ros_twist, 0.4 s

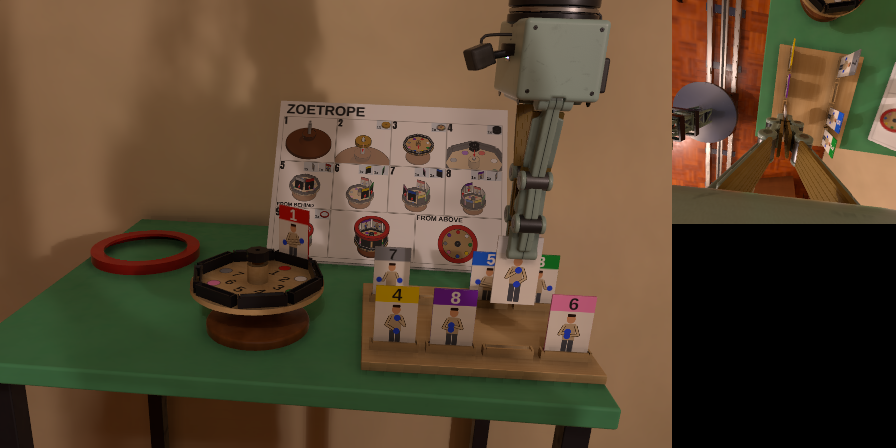R 582 238 164, 1 0 -100, 100 2 1, 1. Camera -74 413 377, 95 6 -30, 7 -100 3

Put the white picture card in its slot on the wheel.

twist: {linear: {x: 0.022, y: 0.065, z: 0.113}, angular: {x: 0.01, y: 0.00, z: -0.40}}
gripper: {position: 0.000}
